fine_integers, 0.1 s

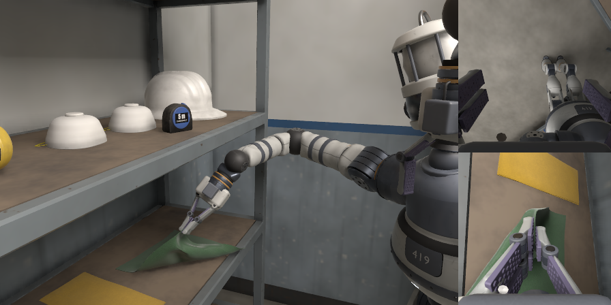R 498 -398 874, 69 9 -72, 59 -64 49, 2. L 339 220 1134, 0 0 -100, 0 -100 0, 120. Camera 749 501 1309, -38 -90 -23, -92 39 0
49822,-39847,87445,24367,11852,10480,184,33880,22047,113436,31411,18,13,12000

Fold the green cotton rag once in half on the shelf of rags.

50915,-40881,86645,24441,11751,10830,0,33881,22048,113433,31411,18,13,12000
